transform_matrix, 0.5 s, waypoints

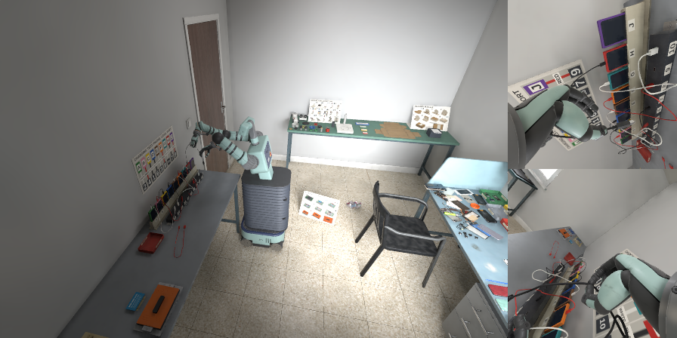R 574 187 1149, 12 36 -93, 7 93 37, 0, tips 15 31 91, 16 43 92, 6 37 54. L 515 144 1051, 8 87 -49, -100 9 0, 29, tips 12 -19 105, 18 -60 105, 3 -60 105. Base. Camera -266 1883 2147, 16 -82 -55, -98 -19 -1
right matrix: -0.990 0.073 0.123 0.574 0.114 0.926 0.359 0.187 -0.088 0.369 -0.925 1.149; gripper: 0.000; thumb: 0.015 0.031 0.091; index: 0.016 0.043 0.092; middle: 0.006 0.037 0.054
left matrix: -0.049 -0.996 0.079 0.515 -0.489 0.093 0.867 0.144 -0.871 0.003 -0.492 1.051; gripper: 0.029; thumb: 0.012 -0.019 0.105; index: 0.018 -0.060 0.105; middle: 0.003 -0.060 0.105
base: 0.000 0.000 0.000

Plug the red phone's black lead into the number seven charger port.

right matrix: -0.989 0.072 0.126 0.577 0.113 0.927 0.359 0.186 -0.091 0.369 -0.925 1.150; thumb: 0.015 0.036 0.089; index: 0.017 0.038 0.089; middle: 0.005 0.038 0.054
left matrix: -0.057 -0.993 0.104 0.529 -0.483 0.119 0.868 0.154 -0.874 -0.001 -0.486 1.066; thumb: 0.013 -0.019 0.104
